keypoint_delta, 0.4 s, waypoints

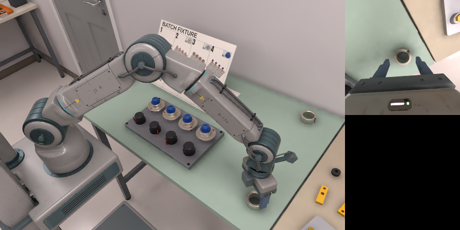R 155 795 473, -1 100 1, 29 1 -96, 73. Base. Camera 850, -8 68 73, 99 12 0

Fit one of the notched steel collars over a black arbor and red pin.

R499530499 B500500500
